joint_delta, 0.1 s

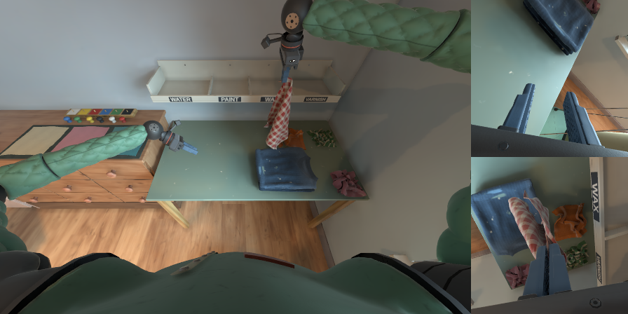R joints 101 46 -93 108 86 -92 -28, 783 -196 1311, 19 -10 -98, 98 1 19, 3. L joints 47 61 -68 109 114 -52 -33, 656 211 1005, -6 -79 -61, -83 -31 47, 36. Torso joints 870. Base. Head 0 52. Camera 140 2 1622, 61 0 -79, 0 -100 0

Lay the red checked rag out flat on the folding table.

R471490538509507526524499 L496496520481523476407500 T499 B500500500
